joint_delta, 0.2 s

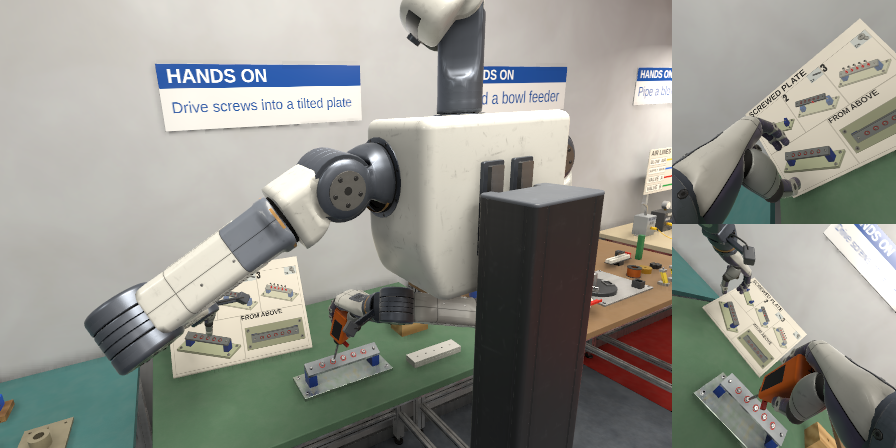R joints 1 6 -77 111 -58 -77 60, 325 104 211, 49 1 -87, 85 24 47, 36, tips 11 23 124, 21 72 126, 4 75 126, -13 63 121, -28 68 109. L joints 4 62 -31 97 -1 -18 65, 559 397 194, 42 -3 -91, -90 7 -42, 50, tips 15 -14 124, 23 -79 126, 6 -79 125, -10 -40 66, -21 -39 59. Torso joints 931. Base. Camera -455 463 701, 88 -40 -26, -43 -90 -5

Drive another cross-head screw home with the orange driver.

R500500499501500500498485t506543482i499474492m500484494r501498499l500500500 L499500501500499500500501t500500500i500500500r500500499l500500500 B500500500
